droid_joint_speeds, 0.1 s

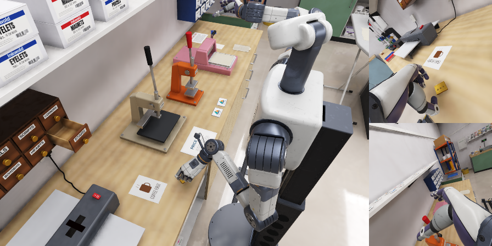R joints 39 108 -4 138 -129 89 -34, 435 -455 621, 92 -6 -39, 0 -99 15, 96, tips 15 -12 123, 21 106 124, 4 106 125, -13 107 122, -28 104 102. L joints -13 2 -39 116 130 97 -94, 363 117 45, 16 2 -99, -56 -82 -11, 31, tips 16 -14 110, 16 -78 109, 6 -43 74, -10 -40 66, -21 -39 60. Torso joints 855. Base. Camera 119 707 1043, 28 -65 -71, -92 -39 0

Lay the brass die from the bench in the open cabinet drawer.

[0.01, 0.01, 0.01, 0.01, 0.01, 0.01, 0.00, 0.00, 0.000, 0.000, 0.000, 0.000, 0.000, 0.000, 0.000, 0.000, 0.000, 0.000, 0.000, 0.000, 0.000, 0.000, 0.000, 0.06, -0.02, 0.14, -0.23, 0.22, -0.09, -0.09, 0.68, -0.006, 0.004, 0.017, -0.007, -0.026, 0.010, 0.000, 0.000, 0.000, 0.000, 0.000, 0.000, 0.000, 0.000, 0.000, 0.000, 0.000, 0.000, 0.00]
